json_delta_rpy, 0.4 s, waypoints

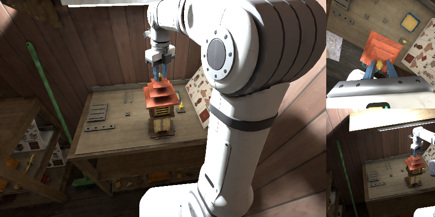R 518 104 378, -1 2 -100, 59 -80 -2, 32. Head -6 46. Camera 3 142 722, 69 -7 -72, -10 -100 0

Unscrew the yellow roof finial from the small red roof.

{"arm": {"position": {"x": 0.0, "y": 0.3, "z": -0.9}, "rotation": {"roll": 0.0, "pitch": 0.1, "yaw": -1.0}, "grip": 0.27}, "head": {"pan": 0.0, "tilt": -0.1}}
